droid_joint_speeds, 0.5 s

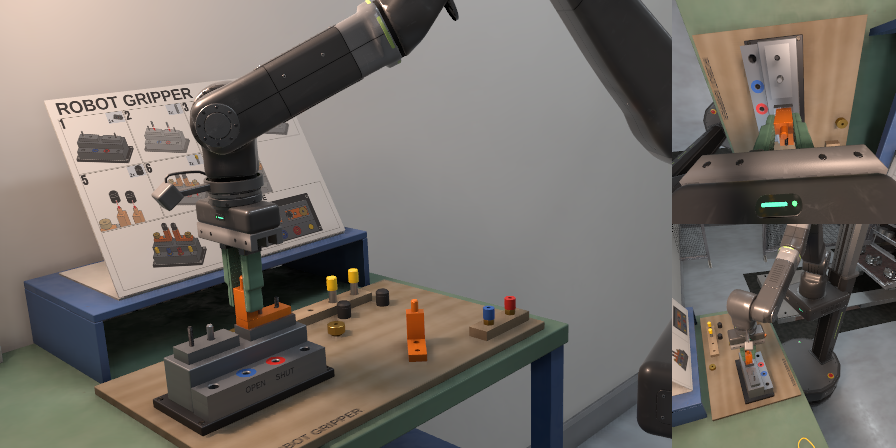R joints -35 50 64 0 65 139, 591 298 988, -1 0 -100, 97 -25 -1, 23. Torso joints 515. Base. Camera -28 998 1308, 55 -80 -25, -83 -55 -6

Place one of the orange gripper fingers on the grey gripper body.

[0.00, 0.01, 0.00, 0.00, 0.00, 0.00, 0.65, 0.000, 0.000, 0.000, 0.000]
